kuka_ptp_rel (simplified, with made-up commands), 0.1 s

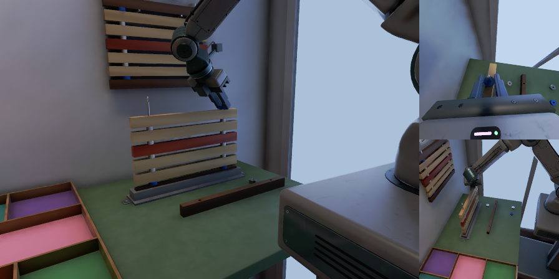R joints -6 40 18 93 -61 67 -56, 639 34 238, 24 -63 -74, -93 -36 0, 23. Torso joints 580. Base. Camera -103 461 315, 87 -45 -21, -46 -89 -1

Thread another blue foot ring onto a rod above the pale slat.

PTP_REL {A1 -0.01, A2 -0.04, A3 0.00, A4 -0.03, A5 -0.01, A6 0.07, A7 -0.08}
GRIP(38.2)
